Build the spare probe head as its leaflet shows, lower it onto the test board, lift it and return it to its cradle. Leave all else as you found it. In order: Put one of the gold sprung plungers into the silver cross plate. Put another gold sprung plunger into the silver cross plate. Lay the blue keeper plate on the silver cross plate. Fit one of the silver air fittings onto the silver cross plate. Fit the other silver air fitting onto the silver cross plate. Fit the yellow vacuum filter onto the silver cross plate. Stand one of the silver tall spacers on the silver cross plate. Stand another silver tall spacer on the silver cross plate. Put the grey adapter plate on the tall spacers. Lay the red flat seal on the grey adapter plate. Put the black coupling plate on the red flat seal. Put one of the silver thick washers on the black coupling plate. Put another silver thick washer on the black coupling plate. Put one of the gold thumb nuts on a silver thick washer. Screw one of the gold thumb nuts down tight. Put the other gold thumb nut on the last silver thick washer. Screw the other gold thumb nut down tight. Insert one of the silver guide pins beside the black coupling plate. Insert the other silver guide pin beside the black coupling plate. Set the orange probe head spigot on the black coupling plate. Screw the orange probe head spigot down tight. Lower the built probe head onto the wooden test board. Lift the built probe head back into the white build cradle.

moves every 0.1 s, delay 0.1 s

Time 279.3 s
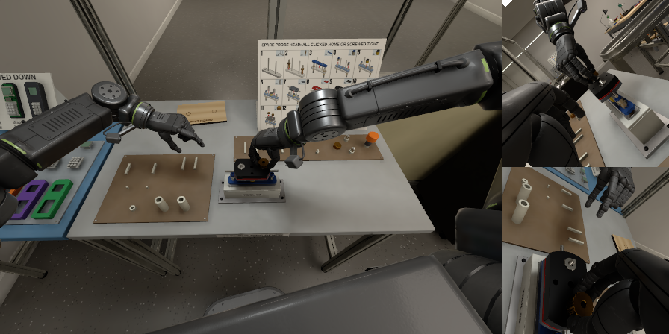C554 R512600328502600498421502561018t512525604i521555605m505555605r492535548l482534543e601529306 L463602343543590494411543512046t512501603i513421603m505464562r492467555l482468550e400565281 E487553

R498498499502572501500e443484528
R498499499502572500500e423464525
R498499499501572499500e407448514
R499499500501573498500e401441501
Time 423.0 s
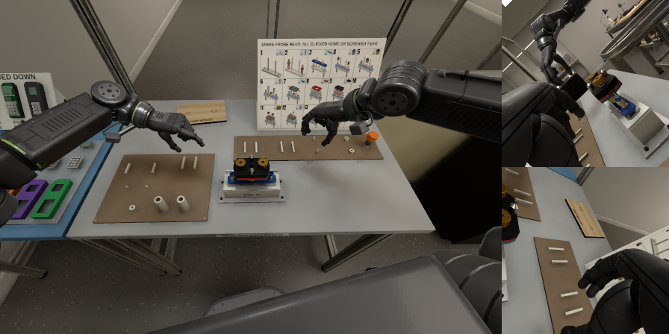C554 R548593345497600501429497571043t513512605i520568606m505567605r492534555l483533550e623546282 L463601343542590494410543512046t512501603i513421603m505464562r492467555l482468550e400565281 E487553

R565504531500485499500
R565506531500485499500
R564508531500485499500
R563510531501486498500
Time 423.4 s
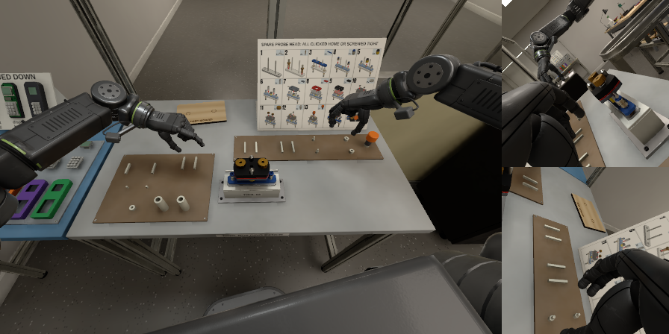C554 R569594356497600500419498558046t513510605i520568606m505568605r492534555l483533550e625549278 L463601343542590494410543512046t512501603i513421603m505464562r492467555l482468550e400565281 E487553

R563513531501486498500e488490523
R562515531501486498500e485493530
R560519530501486498500
R556524527501486498500
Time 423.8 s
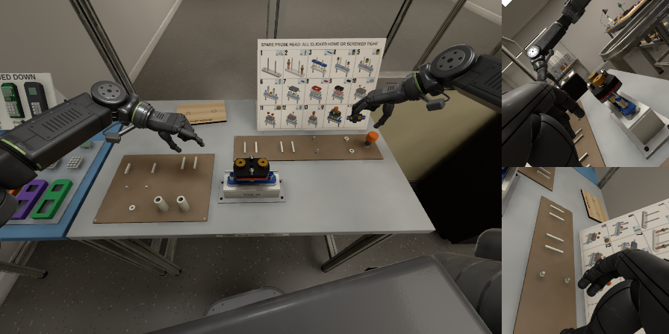C554 R590599366498600500411498545046t513510605i520568606m505568605r492534555l483533550e622547283 L463601343542590494410543512046t512501603i513421603m505464562r492467555l482468550e400565281 E487553

R547528523501486498500
R537530519500486498500
R524530512500488498500
R514529507500490498500
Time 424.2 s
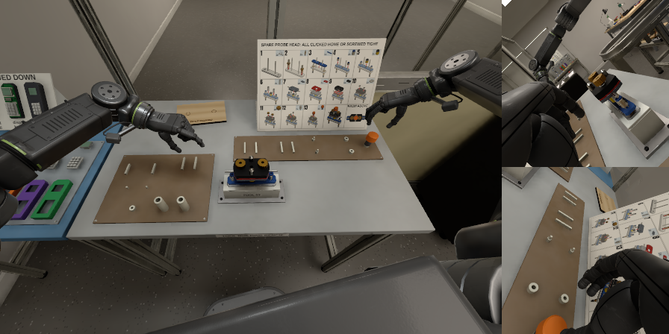C554 R606608374498600500405498531046t513510605i520568606m505568605r492534555l483533550e614550297 L462602343542590494410543512046t512501603i513421603m505464562r492467555l482468550e400565281 E487553

R505523502
R501516500
R499508498
R499503498
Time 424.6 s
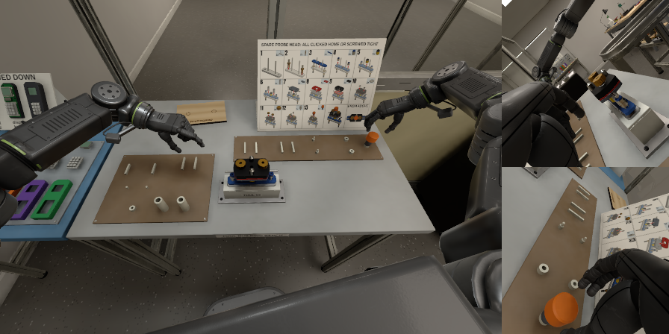C554 R608616375499600500403499524046t513510605i520568606m505568605r492534555l483533550e606556305 L463602342542590494410543512046t512501603i513421603m505464562r492467555l482468550e400565281 E487553

hold
hold
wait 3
R497498497
R496498497
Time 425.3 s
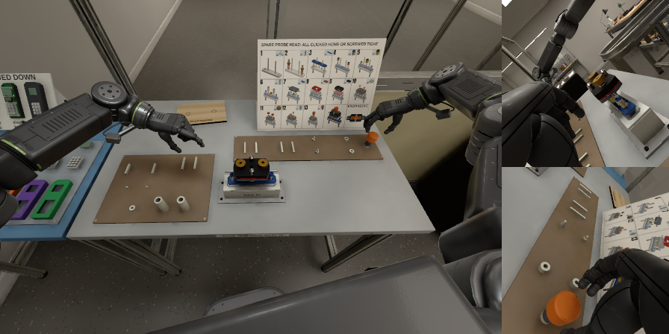C554 R608616375500600500403500524046t513510605i520568606m505568605r492534555l483533550e605556305 L463602342542590494410543512046t512501603i513421603m505464562r492467555l482468550e400565281 E487553

hold
hold
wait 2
R498502497501500500500
R496506495
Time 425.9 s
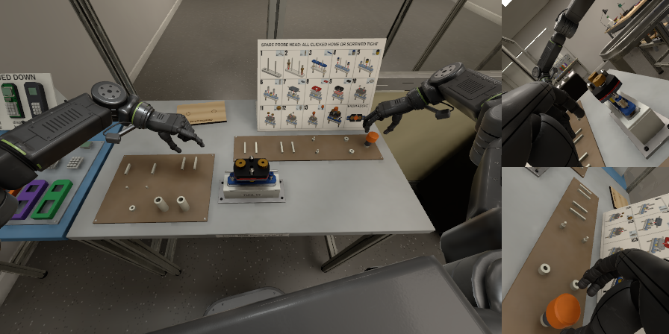C554 R608616375500600500403500524046t513510605i520568606m505568605r492534555l483533550e606556305 L462602342542590494410543512046t512501603i513421603m505464562r492467555l482468550e400565281 E487553

R497511495
R497513496
R498513498
R498511498
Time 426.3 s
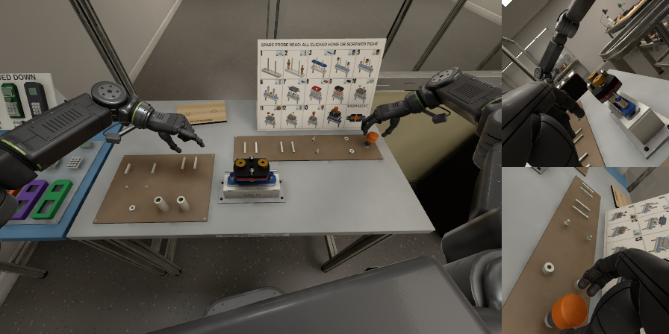C554 R607619374500600500403500524046t513510605i520568606m505568605r492534555l483533550e607557304 L463602342542590494410543512046t512501603i513421603m505464562r492467555l482468550e400565281 E487553

R499507498
hold
hold
hold
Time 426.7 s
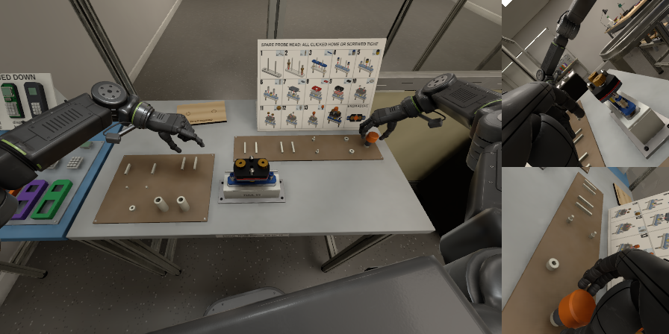C554 R607622374500600500403500524046t513510605i520568606m505568605r492534555l483533550e607558304 L463602342542590494410543512046t512501603i513421603m505464562r492467555l482468550e400565281 E487553

Rt500503500i500497500m500497500
Rt500505500i500495500m500495500
hold
Rt500505500i500494500m500495500
Rt500504500i500494500m500495500
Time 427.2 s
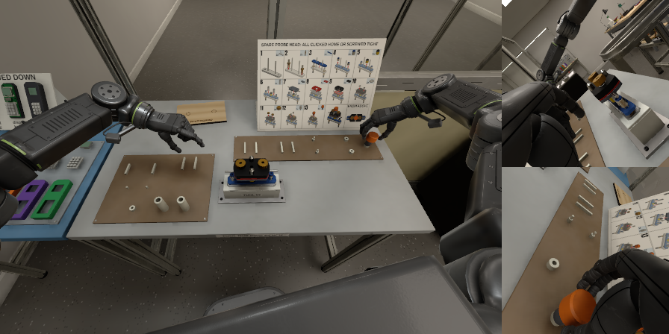C554 R607622374500600500403500524038t513514605i520564606m505564605r492534555l483533550e607558304 L462602342542590494410543512046t512501603i513421603m505464562r492467555l482468550e400565281 E487553

Rt500504500i500494500m500495500
Rt500505500i500494500m500495500
Rt500500499i500499500m500495500
Rt500502500i500497500m500499500
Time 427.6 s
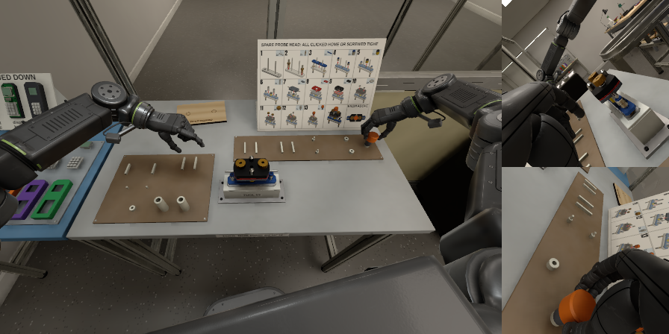C554 R607622374500600500403500524030t513516605i520559606m505558606r492534555l483533550e607558304 L463602342542590494410543512046t512501603i513421603m505464562r492467555l482468550e400565281 E487553

Rt501513497i499493498m500496498r500500499
Rt502525493i499488496m500492496r500500498l500500498
Rm500491496
Ri498488497m500490497r500500497
Ri498487497l500500498
Rr500500498
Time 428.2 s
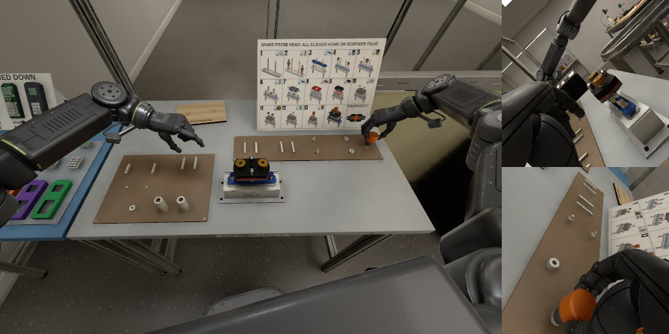C554 R607623374500600500403500524027t513519604i521558605m505558605r492533553l482533548e607558304 L463602342542590494410543512046t512501603i513421603m505464562r492467555l482468550e400565281 E487553

Rr500500498l501500498
hold
Rm499490496r500500498l500501498
hold
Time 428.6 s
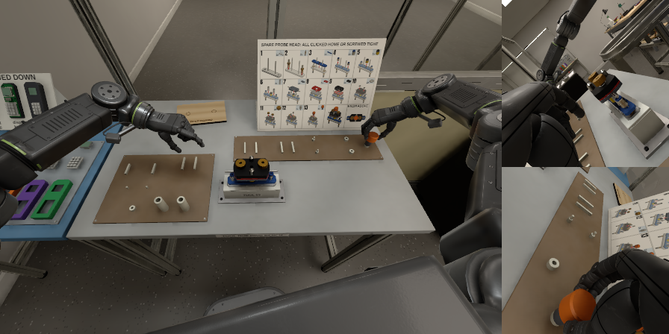C554 R607622374500600500403500524027t513519604i521558606m505558605r492533550l483533546e607558304 L462602342542590494410543512046t512501603i513421603m505464562r492467555l482468550e400565281 E487553

Rr500500498l501499500
hold
Rt502523493l501498501
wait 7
R499492498
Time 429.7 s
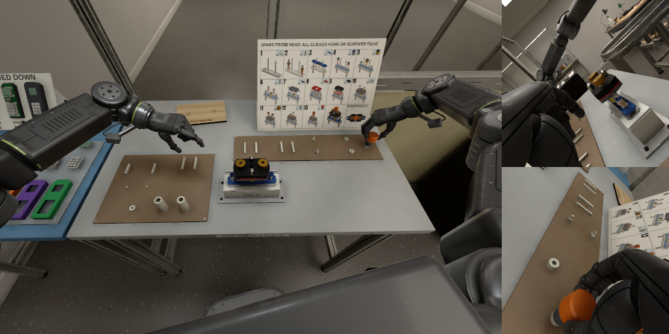C554 R607622374500600500403500524026t513519604i521558606m505558605r492533549l483532545e607558304 L462602342542590494410543512046t512501603i513421603m505464562r492467555l482468550e400565281 E487553

R499486498500499500500
R497477497500496500500
R493472495500492500500
R484466492500485500500e500476501 Le502500503
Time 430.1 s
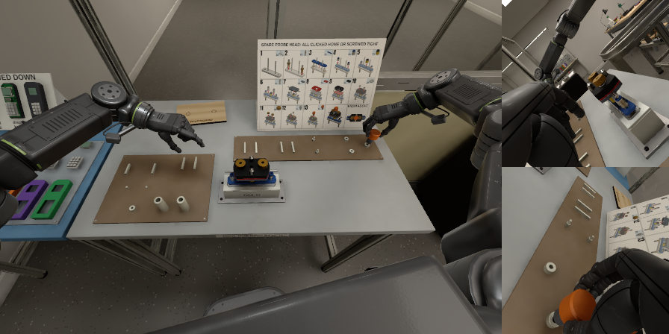C554 R606617374500600500402500521026t513519604i521558606m505558605r492533549l483532545e608556303 L462602342542590494410543512046t512501603i513421603m505464562r492467555l482468550e400565281 E487553

R475464488500480500500e497464503 Le502500503
R465463483500477499500e499458498
R458463479500476500500e500460495
R452465475500476500500e502466493
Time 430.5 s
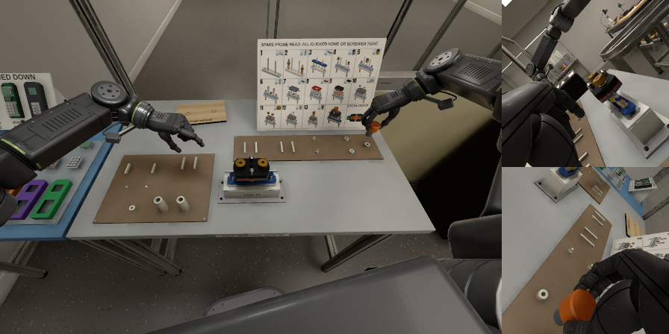C554 R599607371500600501400500501026t513519604i521558606m504558605r492533549l483532545e608547303 L462601342542590494410543512046t512501603i513421603m505464562r492467555l482468550e400565281 E487553

R447468473499476500500e499470494
R444472472499475500500e496474497
R442474472499475500500e493476500
R441477472499475500500e490478503
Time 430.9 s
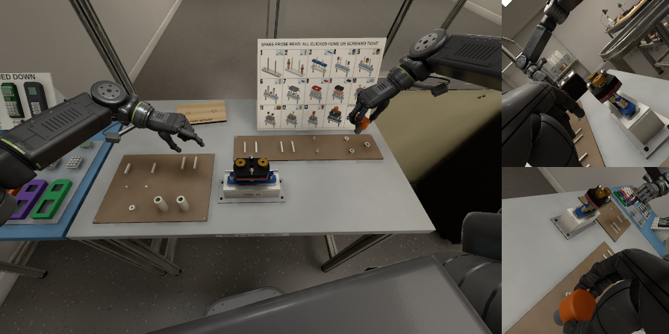C554 R580596362500600501404501471026t513519604i521558606m505558605r492533549l483532545e609534300 L463601342542590494410543512046t512501603i513421603m505464562r492467555l482468550e400564281 E487553

R440478472499475500500e486479506
R439481471499475501500e483481509
R439482471499475501500e480482511
R439484471500475501500e477482513
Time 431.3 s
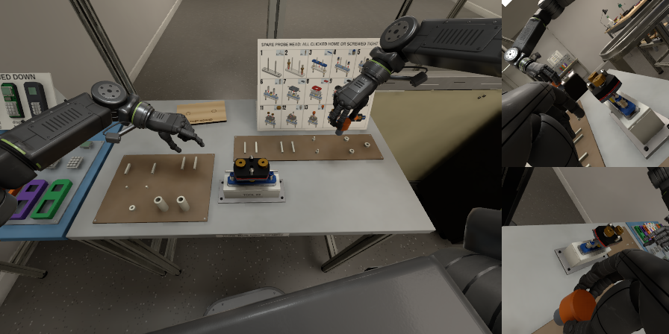C554 R563591354501600501414501449026t513519604i521558606m505558605r492533549l483532545e606529301 L463601342542590494410543512046t512501603i513421603m505464562r492467555l482468550e400564281 E487553

R439485471500475500500
R439487471500475500500
R438488471499475500500e466487519
R438490471499475501500e462487520
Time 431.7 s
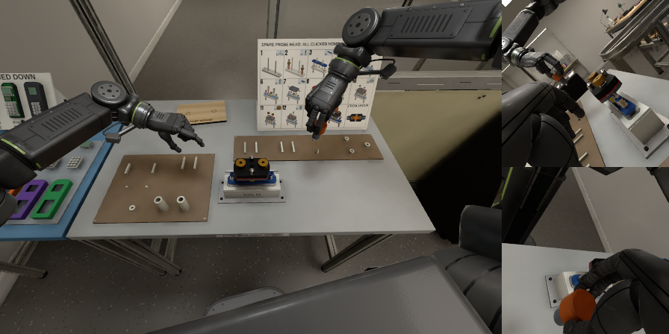C554 R544586346501600501432501427026t513519604i521558606m504558605r492533549l483532545e599524305 L463601342542590494410543512046t512501603i513421603m505464562r492467555l482468550e400564281 E487553

R438491471499475501500e457487520
R438493470499475501500e454489520
R439495471500476500500e450491519
R442498472500476500500e446490516
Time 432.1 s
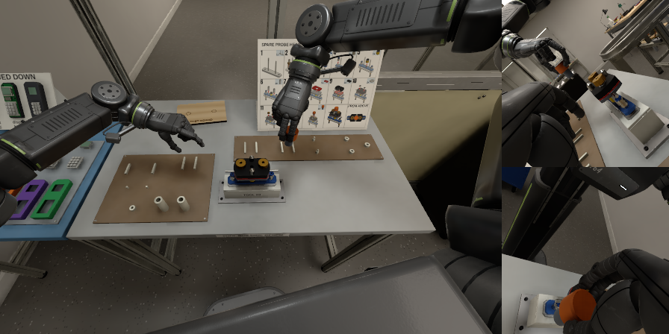C554 R525584337500600501454501411026t513519604i521558606m504558605r492533549l483532545e587519311 L463601342542590494410543512046t512501603i513421603m505464562r492467555l482468550e400565281 E487553

R447501474500476501500e444489513
R455506478499479501500e450494511
R465511483499483501500e462504511
R478515489e478513511
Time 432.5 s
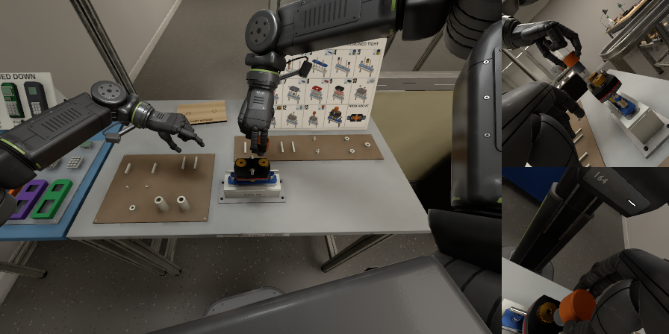C554 R507585329501600500481500402026t513519604i521558606m504558605r492533549l483532545e567516316 L463601342543590494411543512046t512501603i513421603m505464562r492467555l482468550e401565281 E487553

R490516494e490517510
R498514497e499516508
R501510498e502514506
R501506499e502510504
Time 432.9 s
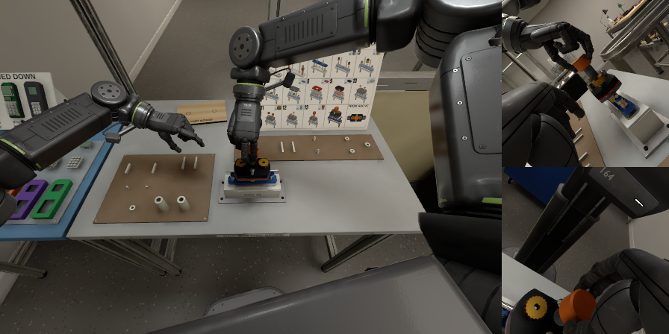C554 R504590328500600500485500401026t513519604i521558606m504558605r492533549l483532545e565519318 L463601342543590494411543512046t512501603i513421603m505464562r492467555l482468550e400564281 E487553

R500502499501500500500
R500500499
hold
hold
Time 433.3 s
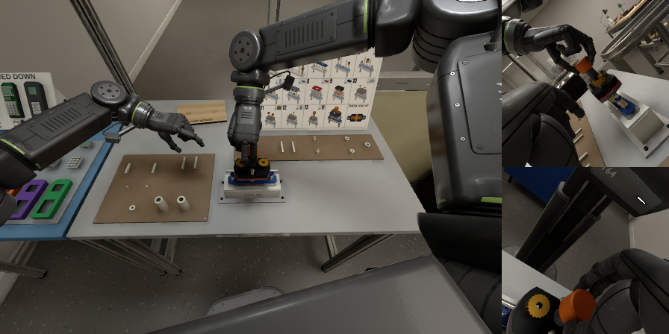C554 R504591328500600501485501401026t513519604i521558606m504558605r492533549l483532545e566521319 L463601342543590494411543512046t512501603i513421603m505464562r492467555l482468550e400564281 E487553

hold
hold
R501500499
R502500500
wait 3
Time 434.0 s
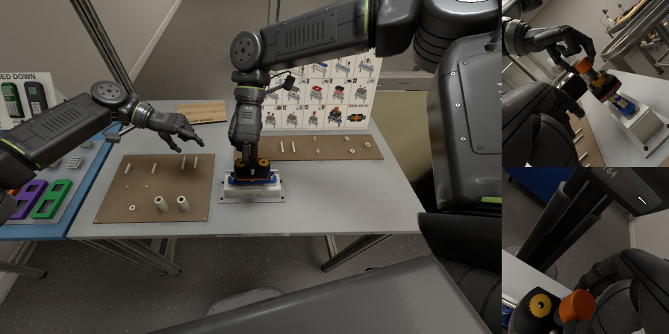C554 R505591328500600501485501401026t513519604i521558606m504558605r492533549l483532545e566521319 L463601342543590494411543512046t512501603i513421603m505464562r492467555l482468550e400564281 E487553

hold
R501502499499500500500
R501504500498500500500
R501505500
hold
R501503499
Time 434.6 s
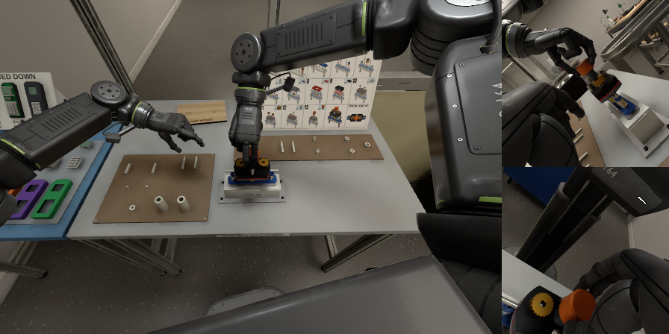C554 R505592328500600499484499401026t513519604i521558606m504558605r492533549l483532545e566522319 L463601342543590494411543512046t512501603i513421603m505464562r492467555l482468550e400564281 E487553

R501502498
R501503498
hold
R500502499
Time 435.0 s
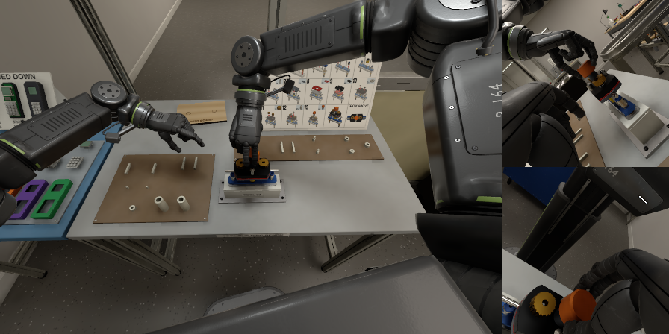C554 R505593328500600499485499401026t513519604i521558606m504558605r492533549l483532545e566523319 L463601342543590494411543512046t512501603i513421603m505464562r492467555l482468550e400564281 E487553

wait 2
R500501499500504500500
R500501499500509500500
R500501499500518500500e516508500
R500501499500529499500e528514499
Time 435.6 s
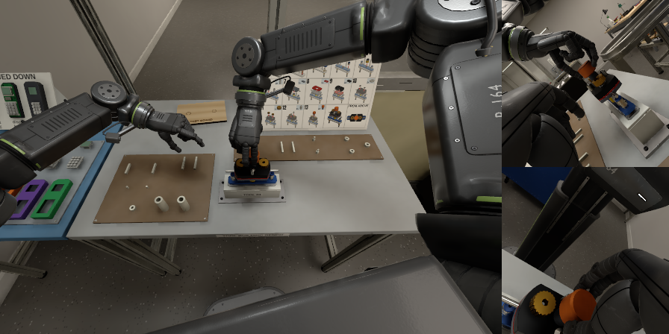C554 R505593328500600499481499402026t513519604i521558606m505557605r492533549l483532545e566523320 L463601342543590494411543512046t512501603i513421603m505464562r492467555l482468550e400564281 E487553

R500501499500544499500e544524497
R500501500500556499500e556527491
R500501500500565500500
R500501500500568500500e551508480
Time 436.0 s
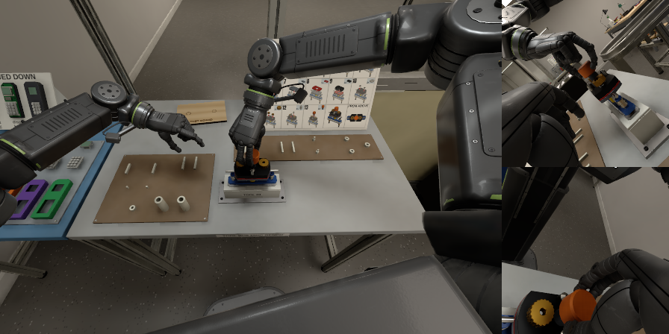C554 R504593328502600499444500417026t512518604i521557606m505557605r492533549l483532545e578528318 L463601342543590494411543512046t512501603i513421603m505464562r492467555l482468550e400565281 E487553

R500500500500569500500
R501500501500569500500e531486477
R500500501500564501500e518474479
R500500500501558501500e503467483
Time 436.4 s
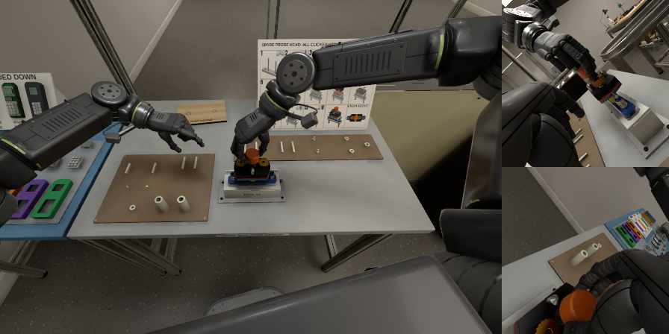C554 R504594329502600499402502478026t512519604i521557606m505557605r492533549l483532545e592528312 L463601343543590494411543512046t512501603i513421603m505464562r492467555l482468550e400565281 E487553

R501501498501554501500e496472489
R501501498500554500500e497492498
R501501499500556500500e495508507
R501500500501561500500
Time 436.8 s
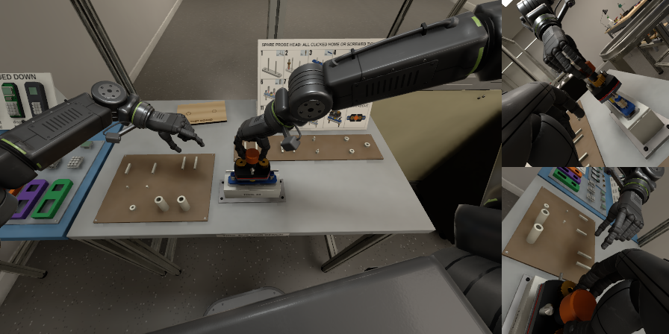C554 R505594329502600498408503540026t512519604i521557606m505558605r492533549l483532545e593520308 L463601343543590494411543512046t512501603i513421603m505464562r492467555l482468550e401565282 E487553

R501500501502565500500
R501500500502568500500e449486518
R500500500502569499500e432469512
R501500499502569498500e416451500
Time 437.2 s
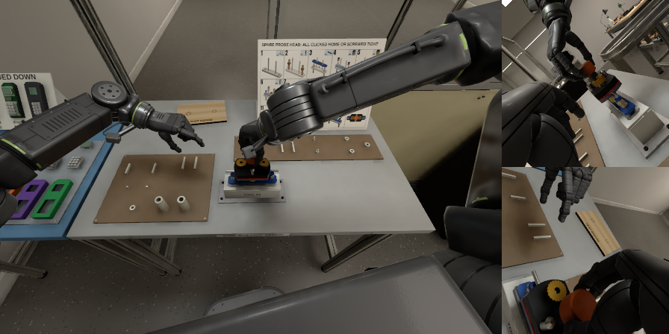C554 R505594329501600497455503589026t512519604i521557606m505557604r492533549l483532545e586521312 L463601343543590494410543512046t512501603i513421603m505464562r492467555l482468550e400565281 E487553

R501500499501570498500e406443485
R502500499502570498500e407449477
R502500500502571498500e419469480
R502500499501570497500e431485483
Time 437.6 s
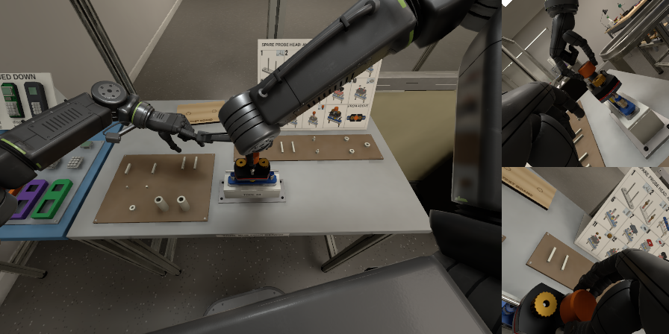C554 R505594329500600497529503596026t512518604i521557606m505557604r492533549l483532545e559504310 L463601343543590494411543512046t512501603i513421603m505464562r492467555l482468550e401565281 E487553

R502500499500570498500e440494485
R502500499500570498500e452502491
R501500498501569499500e461507495
R501500498501561499500e468508496
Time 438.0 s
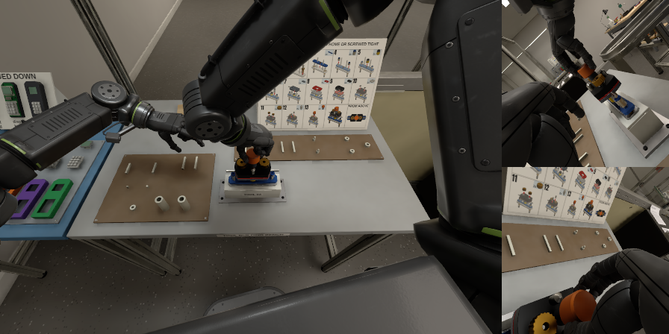C554 R506593329500600498588501548026t511518604i521557606m505557604r492533549l483532545e540500305 L463601343543590494411543512046t512501603i513421603m505464562r492467555l482468550e401564281 E487553

R501500498501550499500e472505494
R501499499500532499500
R500499499500517500500
hold
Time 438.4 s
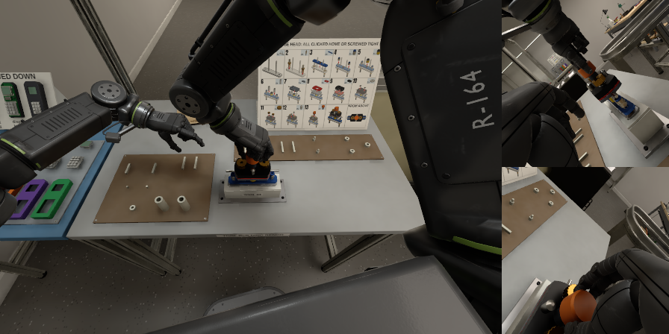C554 R505593329501600499600499490026t511518604i521557606m504557605r492533549l483532545e531501302 L463601342543590494411543512046t512501603i513421603m505464562r492467555l482468550e401564281 E487553

R501500499
hold
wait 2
R500500499501497500500t503521494i498489497m500491497
R500500499501493500500t501510498i499495499m500496499
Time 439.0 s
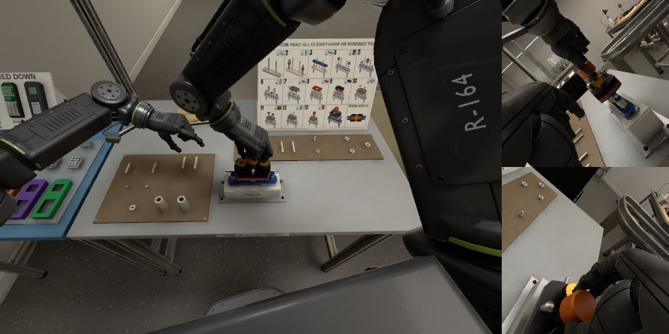C554 R505593329500600498599500485026t511518604i521557606m504557605r492533549l483532545e530502303 L463601343543590494411543512046t512501603i513421603m505464562r492467555l482468550e401564281 E487553

R500500499501483500500t500499500i500501500m500501500e507501504
R500500499500472500500e514501507
R500500499500456501500t499498500i500501500m500502500
R501500500500442501500t499498500i500501500m500502500
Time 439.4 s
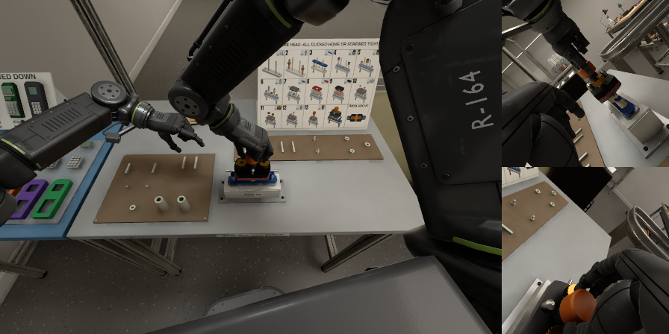C554 R505594329501600499600499500030t512517604i521559606m504559605r492533549l483532545e532501303 L463601343543590494411543512046t512501603i513421603m505464562r492467555l482468550e401564281 E487553

R500499499500433501500t499496500i500503500m500504500
R501499498500428500500t500494500i500509499m500507500r500500502l500500502e535489499
R501499497500427500500t501496500i499507499m501505500r500501504l500500503e552500510
R501500498500427501500t501498500l500500502
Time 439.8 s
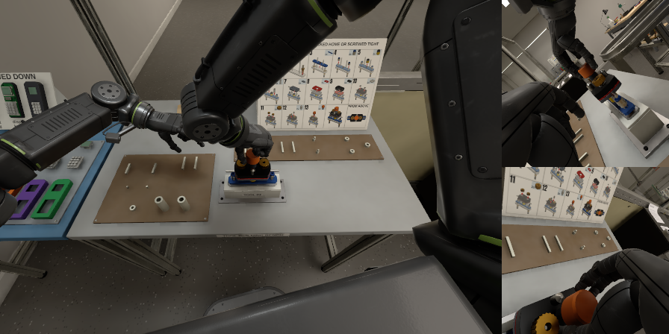C554 R505594329500600499578500563037t511513604i521563606m504563605r492533549l483532546e539497302 L463601342543590494411543512046t512501603i513421603m505464562r492467555l482468550e401565281 E487553

R501500499500427501500t501500500i499501500r500500502l500500501e576519519
R501500499500427501500r500500502l500500501e591537523
R501499498500427502500e603558523
R502500499500427502500i500499500e601566513
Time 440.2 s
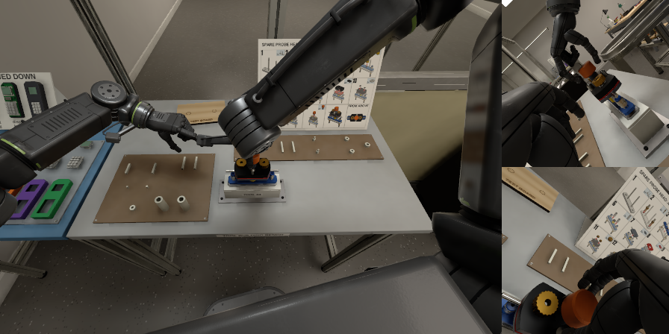C554 R505594328501600499506501600043t512511604i520567605m505566605r492534553l482532548e561501307 L463601343543590494411543512046t512501603i513421603m505464562r492467555l482468550e401564281 E487553

R503500500500428502500r499500502l500501501e588564501
R503500500500428501500e567554494
R503500501500431501500
R501499501500435502500l500500501e529535497
